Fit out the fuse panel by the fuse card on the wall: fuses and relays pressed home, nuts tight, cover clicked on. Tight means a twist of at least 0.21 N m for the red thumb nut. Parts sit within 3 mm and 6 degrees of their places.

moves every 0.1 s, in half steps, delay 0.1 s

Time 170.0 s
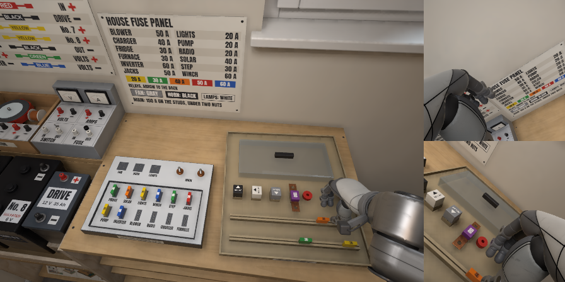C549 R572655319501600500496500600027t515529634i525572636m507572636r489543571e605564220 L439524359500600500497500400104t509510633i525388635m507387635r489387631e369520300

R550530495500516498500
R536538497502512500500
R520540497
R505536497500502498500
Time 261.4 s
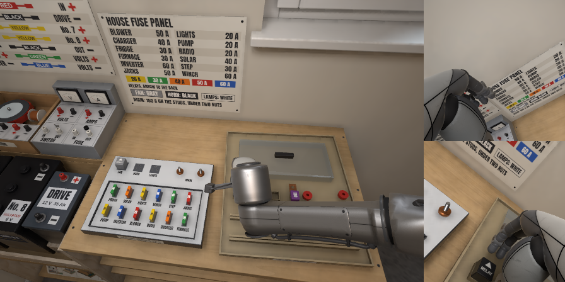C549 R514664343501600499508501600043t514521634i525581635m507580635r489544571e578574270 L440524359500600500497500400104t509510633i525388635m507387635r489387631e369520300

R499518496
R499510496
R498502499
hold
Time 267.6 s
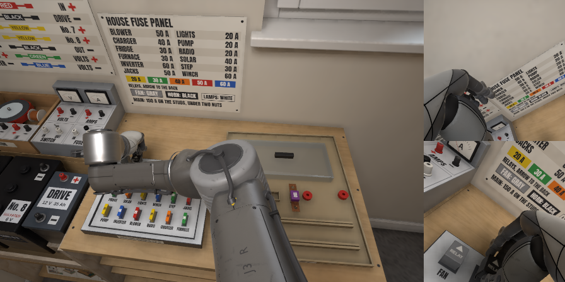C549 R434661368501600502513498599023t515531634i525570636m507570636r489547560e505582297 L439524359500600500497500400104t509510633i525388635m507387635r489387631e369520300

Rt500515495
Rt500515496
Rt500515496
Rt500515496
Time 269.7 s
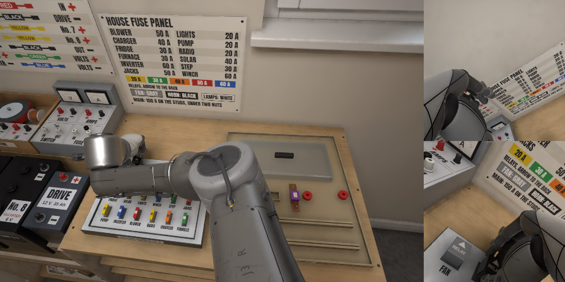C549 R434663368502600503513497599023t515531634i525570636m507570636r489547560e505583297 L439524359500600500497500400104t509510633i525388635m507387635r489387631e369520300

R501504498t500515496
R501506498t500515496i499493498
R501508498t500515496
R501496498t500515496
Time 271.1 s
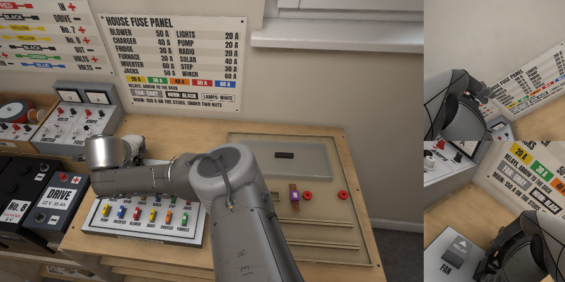C549 R434664368502600502513497599022t515531634i526569635m507570635r489547560e504584296 L439524359500600500497500400104t509510633i525388635m507387635r489387631e369520300

R501508498t503533487
R501510498t503534486
R503510497t503533487m499484493
R503512497t503533487
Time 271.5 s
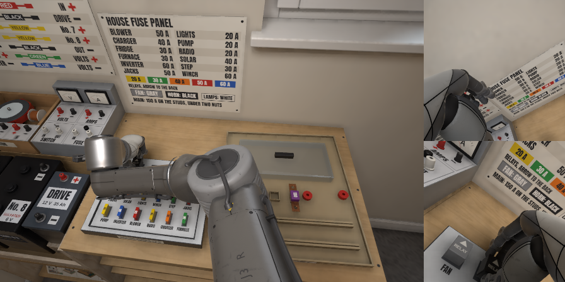C549 R434664368502600503513497599022t515531634i525569635m507569635r489547560e504584296 L439524359500600500497500400104t509510633i525388635m507387635r489387631e369520300

R503514497t503533487
R503514497t503533486
R503516497t503533486
R503518497t503533487
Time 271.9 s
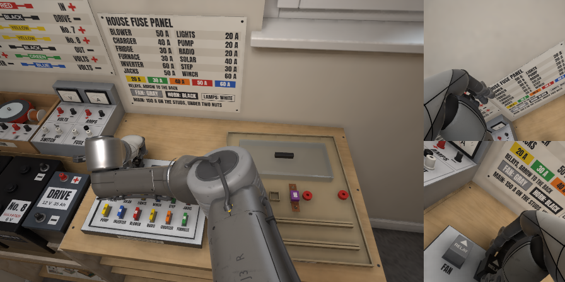C549 R434664368501600503513497599022t515531634i525569635m507569635r489547560e504585296 L439524359500600500497500400104t509510633i525388635m507387635r489387631e369520300

R503518497t503533487
R503516497t503533487
Rt503534487
Rt503534487
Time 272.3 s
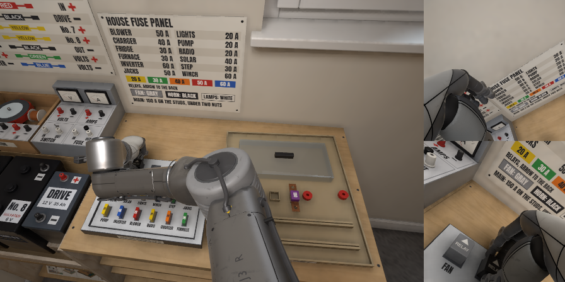C549 R434665368502600503513497599022t515531634i525569635m507569635r489547560e503585296 L439524359500600500497500400104t509510633i525388635m507387635r489387631e369520300

Rt503533487
Rt503533487
Rt503531488i498485495m499485494
R503508497t502527491i498487496m499487495
R503504497t502525492i499489496m499489496
R503502495t501523493i499489497
R503498495t501522494i499490497m499490497
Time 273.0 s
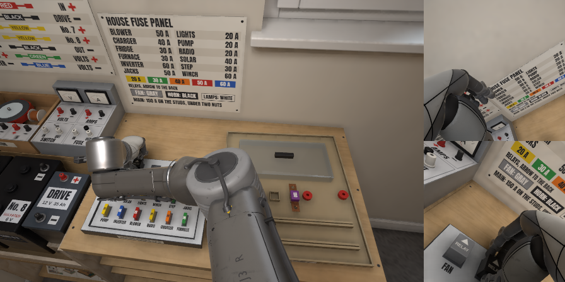C549 R434665368502600503513497599022t515531634i525569635m507569635r489547560e503585296 L439524359500600500497500400104t509510633i525388635m507387635r489387631e369520300

R503496495t501520494i499491497
R503496497t501520494m499491496
R503496497t501519494
Rt501519494
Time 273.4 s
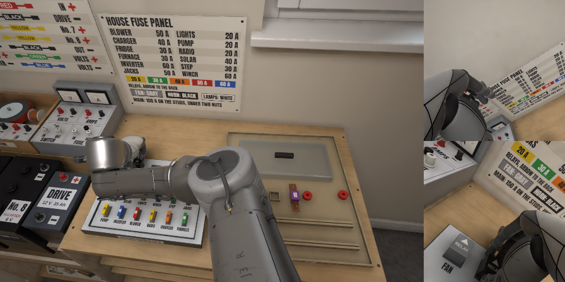C549 R434665368502600502513497599022t515531634i526570635m507570636r489547560e504585296 L439524359500600500497500400104t509510633i525388635m507387635r489387631e369520300

Rt501518495
Rt501518495
Rt501513497i499494499m500493498
Rt500504499i500498499m500498499
Rt500500499i500501500m500501500
Rt500499500
R503496497i500501500m500501500
R501490498i500501500
R500482498t500498500i500503500m500503500
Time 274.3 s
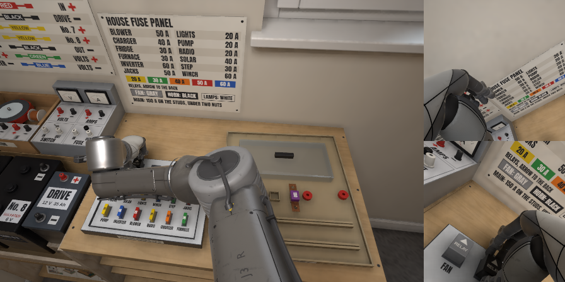C549 R434665368502600503513497599027t515529634i527572635m507572636r489547560e504585296 L439524359500600500497500400104t509510633i525388635m507387635r489387631e369520300

R500474498t499493500i500506500m500506500r500498503
R501468496t499491500i499507500m500507500r500499505
R501464496t499495500r500499506e504476509
R501468498r500499506
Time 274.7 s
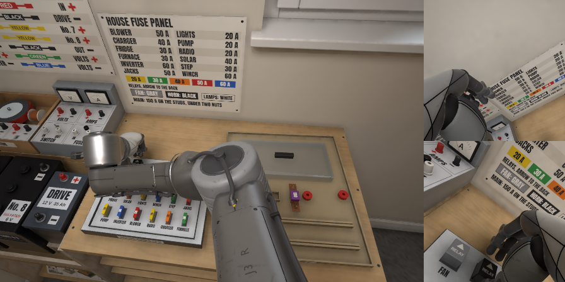C549 R434660368501600503513497599038t514523634i526577635m507577636r489545563e506583297 L439524359500600500497500400104t509510633i525388635m507387635r489387631e369520300

R501480498r500499505
Rr500498504
hold
hold
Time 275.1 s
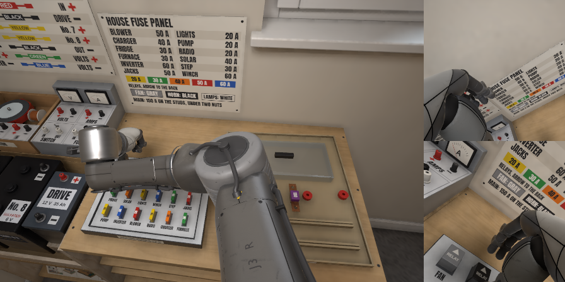C549 R434656368502600503513497599042t514521634i526580635m507580636r489544570e507579298 L439524359500600500497500400104t509510633i525388635m507387635r489387631e369520300

R509494496498496500500r500500501
R517488494498490500500t500499500i500501500m500501500
R531482492496480501500
R542478487494472501500
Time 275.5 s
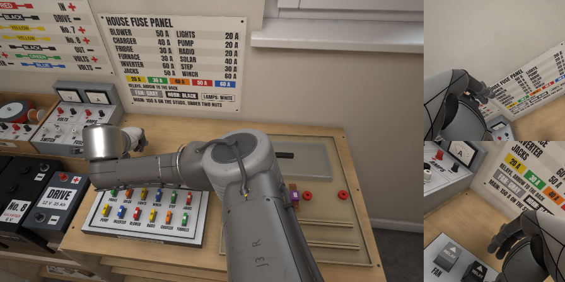C549 R436655367501600502508498600042t514521634i526580635m507580636r489543571e510578298 L439524359500600500497500400104t509510633i525388635m507387635r489387631e369520300

R554482484496468501500
R560490483498468500500e578478497
R563498482498466500500
R565498481498464500500
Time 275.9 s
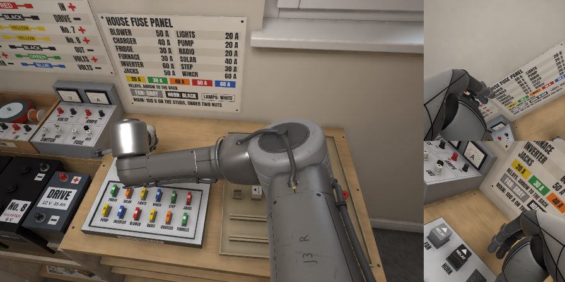C549 R447652364501600500485500599043t514521634i526580635m507581636r489543571e525574299 L439524359500600500497500400104t509510633i525388635m507387635r489387631e369520300

R569498478498462500500
R573498479498460500500e578472480
R577498478498460500500
R579498478500460502500e569462478
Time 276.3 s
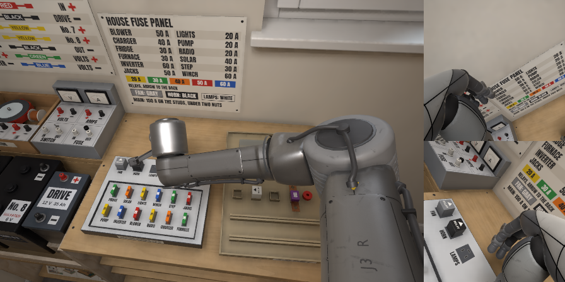C549 R462652360502600500458501591043t514521634i526580635m507581636r489543571e543569295 L439524359500600500497500400104t509510633i525388635m507387635r489387631e369520300

R580500476500462502500
R581500477498462500500
R580502476498460500500
R579500476498460500500
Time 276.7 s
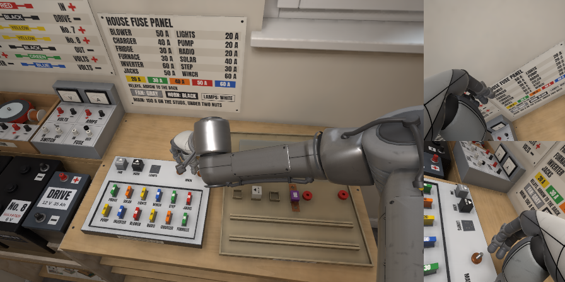C549 R479652355501600500434500575044t514521634i526580635m507581636r489543571e557561290 L439524359500600500497500400104t509510633i525388635m507387635r489387631e369520300

R579500476498462500500
R577498478498464500500
R577498478500464500500
R578496480500466498500e442416525
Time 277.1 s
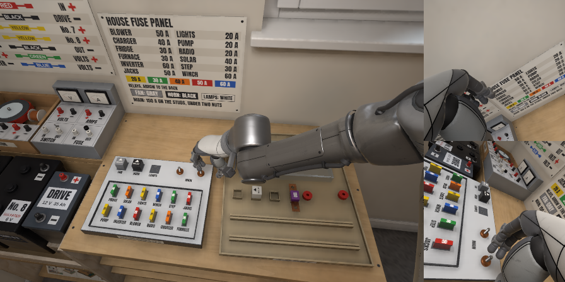C549 R495653350500600501416500554044t514521634i526580635m507581636r489543571e561545288 L439524359500600500497500400104t509510633i525388635m507387635r489387631e369520300

R573496479500468498500
R569500478498470499500e479480507
R563502480498472499500e502506500
R561502480498474499500e517518494
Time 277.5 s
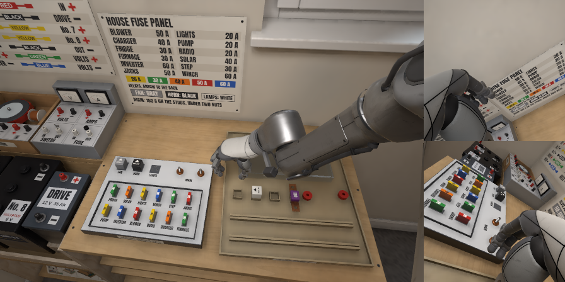C549 R511653346500600502406500533044t514521634i526580635m507581636r489543571e556533290 L439524359500600500497500400104t509510633i525388635m507387635r489387631e369520300

R556500484498476499500e518520491
R547504484498480499500
R541514483498482500500e513532495
R537526484500484500500e517544494
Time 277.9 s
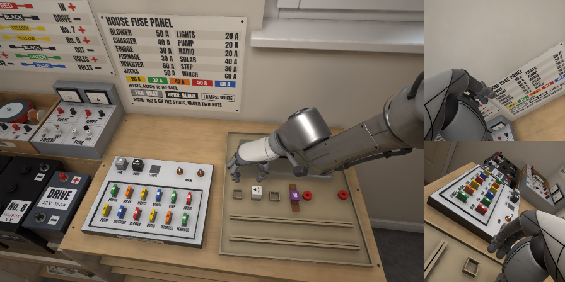C549 R522654343501600501401501517044t514521634i526580635m507581636r489543571e561536287 L440524359500600500497500400104t509510633i525388635m507387635r489387631e369520300

R531540486500488500500e514558497
R522546488500490500500e506562500
R513544493e504558499 Le502498501
R501534498e501550498
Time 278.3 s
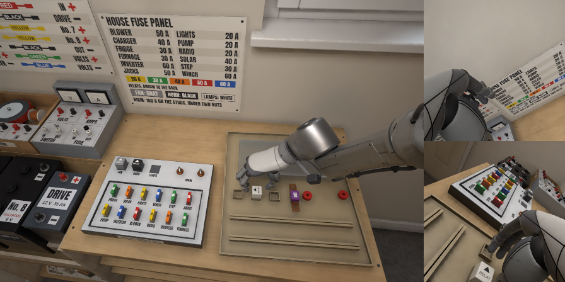C549 R528663341501600501400500508044t514521634i526580635m507581636r489543571e565546286 L440524359500600500497500400104t509510633i525388635m507387635r489387631e369520300

R497526497
R496516501e496532501
R496510499
R500504498e501520498
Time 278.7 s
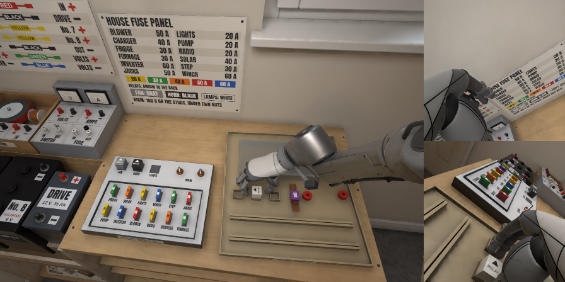C549 R528669341501600501400501508044t514521634i526580635m507581636r489543571e566553285 L439524359500600500497500400104t509510633i525388635m507387635r489387631e369520300

hold
hold
hold
hold
hold
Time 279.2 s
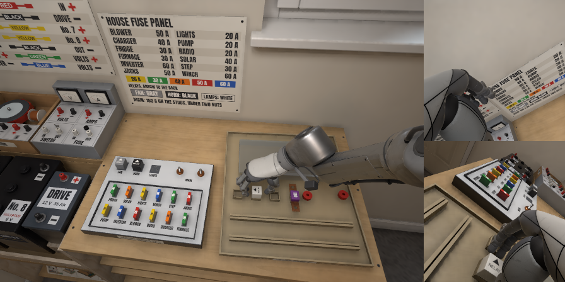C549 R528669341501600501400500508044t514521634i526580635m507581636r489543571e567555284 L439524359500600500497500400104t509510633i525388635m507387635r489387631e369520300

R498498499
R495498497
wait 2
R498496499
hold
Rt500503500i500498500m500497500
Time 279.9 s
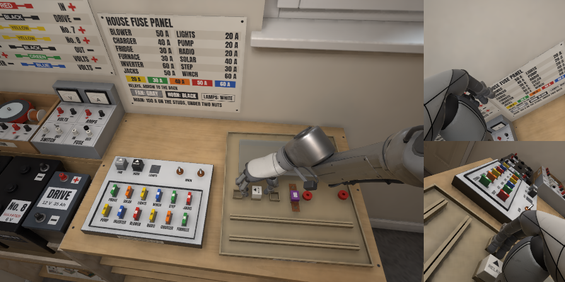C549 R528669341501600501400500508044t514521634i526580635m507581636r489543571e567555284 L439524359500600500497500400104t509510633i525388635m507387635r489387631e369520300

R500498500t500502500i500499500m500498500
R500496500t501507499i500497500m500496499r500500499e498512500
R500496498t500501500i500499500r499500500
Rt501504500i500495500m500495500r499500500
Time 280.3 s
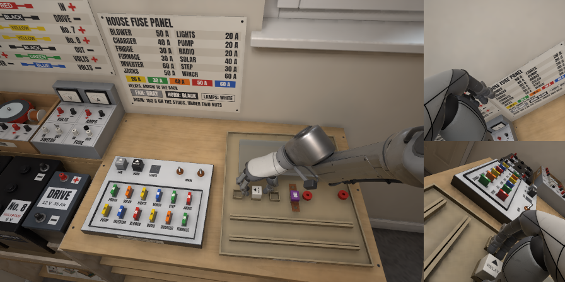C549 R528669342501600501400501508037t514525634i526578635m507577635r489543571e567555284 L439524359500600500497500400104t509510633i525388635m507387635r489387631e369520300

Rt500503500i500495500m500495500r500500501
R500498498t501504500i500495500r501500500
Rt501504500i500495500m500495500
Ri500495500m500495500
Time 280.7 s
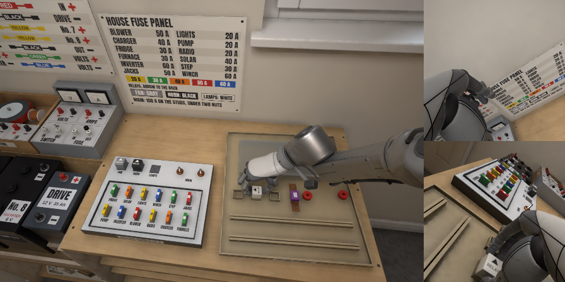C549 R528669342501600501400500508028t515528634i526573635m507572635r489543571e567556284 L439524359500600500497500400104t509510633i525388635m507387635r489387631e369520300

Rt501504500i500495500m500495500
Rt500502499i500499499m500499499
Rt501509498i499497499m500497498r500500498
Rt501515496i499495498m500494497r500500497
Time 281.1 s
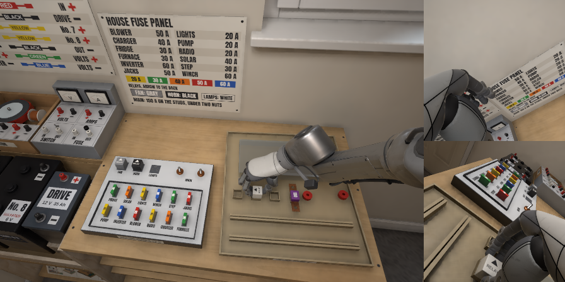C549 R528669341501600501400500508025t515528634i526570635m507570635r490543571e567556284 L439524359500600500497500400104t509510633i525388635m507387635r489387631e369520300

Rt501516496i499493498m499493497r500500497
Rt501515496i499492498m499492497r500500497
Rt501515496r500500497
Rt501515496r500500497
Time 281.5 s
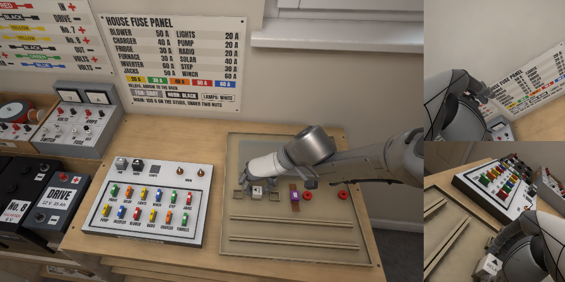C549 R528669342501600501400500508023t515530634i525570635m507570635r490544567e567556284 L440524359500600500497500400104t509510633i525388635m507387635r489387631e369520300

R498494499t501515496m500493498r500500497e498510500
R498486499t501515496r500501497
R498480499t501515496r500501497
R496468499500502500500t501515496
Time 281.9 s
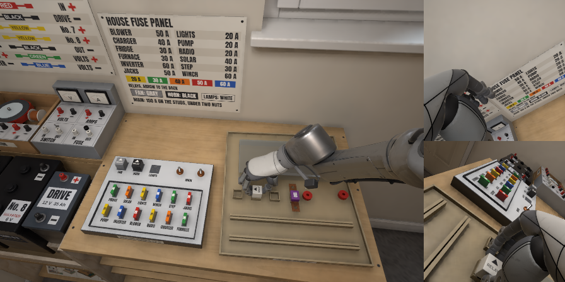C549 R528667342501600501400501508023t515530634i525570635m507570635r490544563e568556283 L440524359500600500497500400104t509510633i525388635m507387635r489387631e369520300

R494456500498504499500t501515496r499501498
R481430505498510499500t501515496
R465416509500516500500t501515496r500501499
R457430511500520500500t501515496r500502499
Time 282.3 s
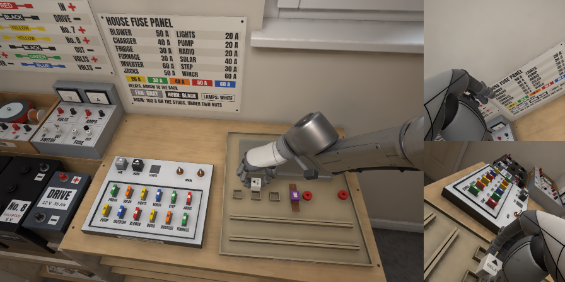C549 R526656343501600500401501514023t515530634i525570635m507570635r489545561e569548283 L440524359500600500497500400104t509510633i525388635m507387635r489387631e369520300

R455458509500522500500t501515496
R453480510500526500500t501515496
R453492512500528500500t500515496
R452494512500530500500t500515496
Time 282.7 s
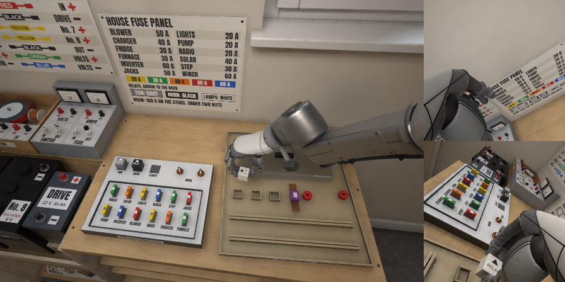C549 R516648345502600500405501531023t515530634i525570635m507570635r489547560e569539282 L439524359500600500497500400104t509510633i525388635m507387635r489387631e369520300

R447494511500532500500t500515496
R441494511500534500500t500515496
R439496511502534500500t500515496
R439496513502536500500t500515496
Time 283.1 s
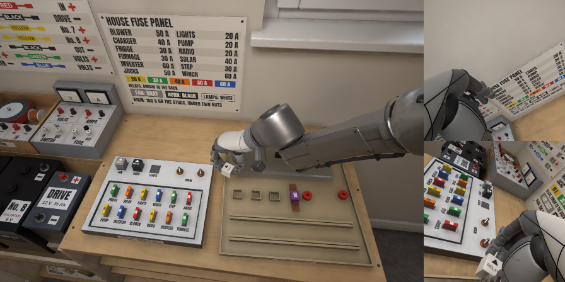C549 R505648349501600499415502553023t515530634i525570635m507569635r489547560e565538285 L439524359500600500497500400104t509510633i525388635m507387635r489387631e369520300

R439496513502538500500t500515496
R439496513502538500500t500515496
R439496513502538500500t500515496
R439498513502540500500t500515496
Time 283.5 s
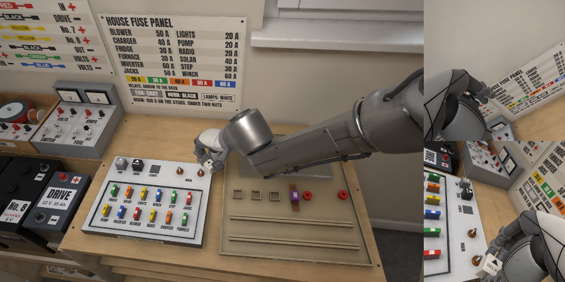C549 R492648352501600498433502574023t515530634i525570635m507569635r489547560e560539288 L439524359500600500497500400104t509510633i525388635m507387635r489387631e369520300

R438498516502540500500t500515496
R438500516502538500500t500515496
R440502517502536500500t500515496
R440502517502536500500t500515496
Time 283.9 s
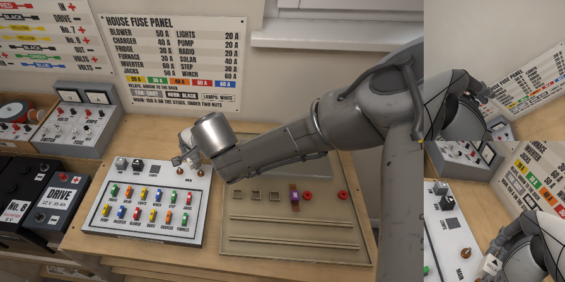C549 R480648356501600498457502590023t515530634i525570635m507569635r489547560e551542293 L439524359500600500497500400104t509510633i525388635m507387635r489387631e369520300

R442500517502536500500t500515496e433512527
R444496514502534500500t500515496
R443496512502532500500t500515496
R447498509501528498500t500515496i499493498
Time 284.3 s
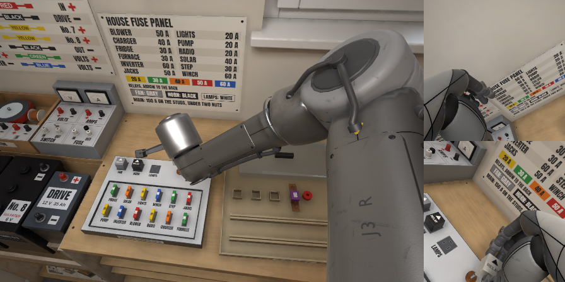C549 R468648360500600498481502598023t515530634i525570635m507569635r489547560e539544299 L439524359500600500497500400104t509510633i525388635m507387635r489387631e369519300

R449496509501526498500t500515496
R455496509500524500500t500515496e437508512
R459498508500520500500t500515496
R463506509502518500500t500515496
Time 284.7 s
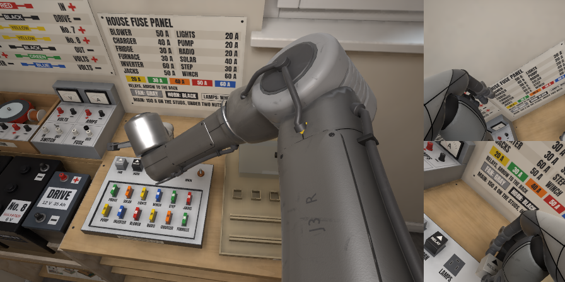C549 R458648363500600498500502600023t515530634i525570635m507569635r489547560e526546302 L439524359500600500497500400104t509510633i525388635m507387635r489387631e369519300

R463516507504516499500t500515496
R465532507504514499500t499515496
R470540505506510499500t499515496e451546500
R480536503504506499500t499515496
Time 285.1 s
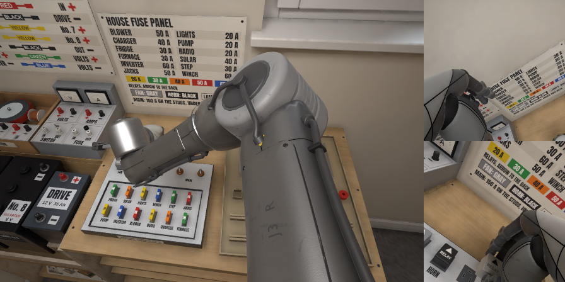C549 R450653365501600499511501599023t515530634i525570635m507569635r489547560e516552303 L439524359500600500497500400104t509510633i525388635m507387635r489387631e369520300

R491530498502504501500t499515496
R499522496502502501500t499515496
R503516497t499515496
R503510497t499515496
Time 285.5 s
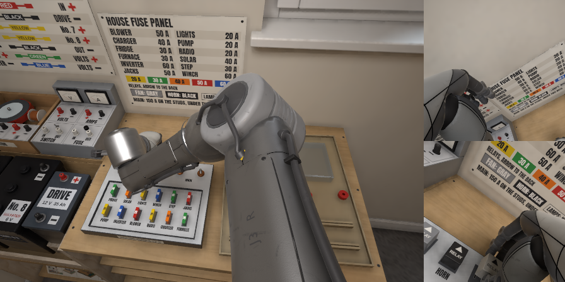C549 R448659366501600501514499599023t515530634i525570635m507569635r489547560e511558303 L439524359500600500497500400104t509510633i525388635m507387635r489387631e369520300

Rt499515496
Rt499515496
R501498498t499515496
Rt499515496
Rt499515496
Rt499515496
Rt499515496
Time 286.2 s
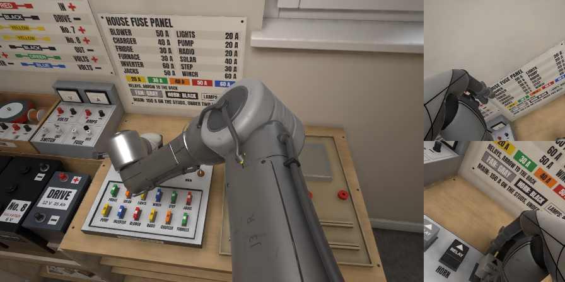C549 R448661366501600501514499599023t515530634i525570635m507569635r489547560e511560302 L439524359500600500497500400104t509510633i525388635m507387635r489387631e369520300

Rt499515496
Rt499515496
R503498497t499515496
Rt499515496
R503498497t499515496
Rt499515496
Rt498515496
Rt498515496i500494498
R501500498500498498500t498515496
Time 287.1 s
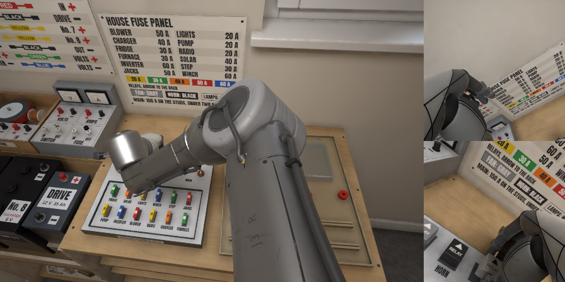C549 R449661366501600501514499599023t515530634i525570635m507569635r489547560e511560302 L439524359500600500497500400104t509510633i525388635m507387635r489387631e369520300

R501504498499496496500t498515496
R500508498499496496500t498515496
R500506498t498515496
R501504498t498515496
